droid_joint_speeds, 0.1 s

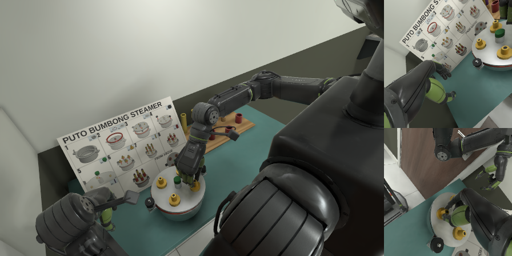R joints 75 14 -88 105 86 -57 -18, 317 116 943, 0 0 -100, -27 96 0, 2, tips 15 36 124, 16 61 126, 6 45 69, -10 41 62, -22 41 56. L joints 9 25 33 127 50 -112 -21, 369 369 972, 0 0 -100, -93 36 0, 41, tips 15 -19 124, 23 -75 125, 6 -75 125, -10 -40 66, -22 -39 60. Torso joints 454. Base. Camera 11 356 1470, 61 -49 -62, -66 -75 -6

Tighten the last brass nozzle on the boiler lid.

[0.00, 0.00, 0.00, 0.00, 0.00, 0.00, 0.00, 0.90, 0.001, -0.026, 0.000, -0.002, 0.026, 0.000, 0.000, 0.000, 0.000, 0.000, 0.000, 0.000, 0.000, 0.000, 0.000, 0.00, 0.00, 0.00, 0.00, 0.00, 0.00, 0.00, 0.58, 0.000, 0.000, 0.000, 0.000, 0.000, 0.000, 0.000, 0.000, 0.000, 0.000, 0.000, 0.000, 0.000, 0.000, 0.000, 0.000, 0.000, 0.000, 0.00]
